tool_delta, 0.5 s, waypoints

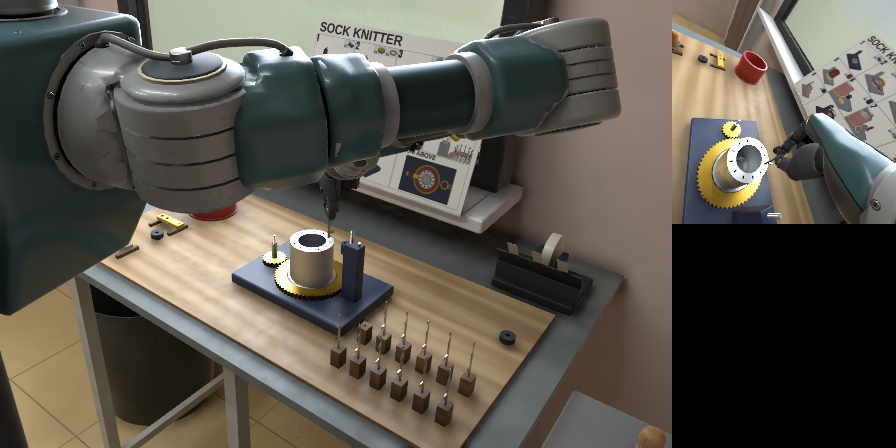R 8 472 909, 1 99 13, -25 -12 96, 0, tips 15 42 124, 17 53 125, 6 45 63, -10 43 56, -22 42 51. Base. Camera 636, 2 48 88, 100 -4 0

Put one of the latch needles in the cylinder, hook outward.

R499501495500501500500t500496500i500504500m500500500r500500500l500500500 B500500500
